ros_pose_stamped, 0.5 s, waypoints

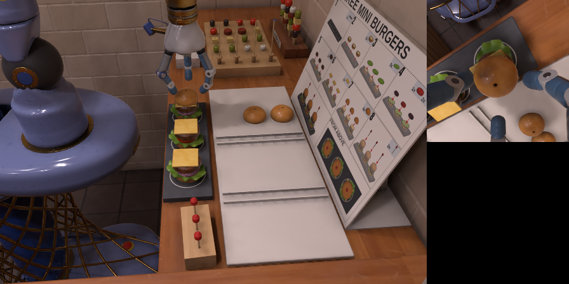R 357 88 1007, 1 0 -100, 79 61 0, 60, tips 0 -37 147, 33 19 147, -33 19 147. Base. Camera 494 -612 1435, -9 76 -65, 99 10 -2
pose: {position: {x: 0.3569, y: 0.0884, z: 1.0070}, orientation: {x: 0.441, y: 0.897, z: 0.001, w: 0.003}}
gripper: {position: 0.0597}
thumb: {thumb_x: 0.0000, thumb_y: -0.0374, thumb_z: 0.1468}
index: {index_x: 0.0331, index_y: 0.0190, index_z: 0.1468}
middle: {middle_x: -0.0327, middle_y: 0.0194, middle_z: 0.1468}
base: {forward: 0.0000, left: 0.0000, turn_left: 0.000}

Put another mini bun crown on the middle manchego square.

pose: {position: {x: 0.4498, y: 0.0982, z: 0.9912}, orientation: {x: 0.537, y: 0.844, z: 0.003, w: 0.000}}
gripper: {position: 0.0661}
thumb: {thumb_x: 0.0000, thumb_y: -0.0403, thumb_z: 0.1468}
index: {index_x: 0.0353, index_y: 0.0202, index_z: 0.1468}
middle: {middle_x: -0.0359, middle_y: 0.0211, middle_z: 0.1468}
base: {forward: 0.0001, left: 0.0000, turn_left: 0.000}
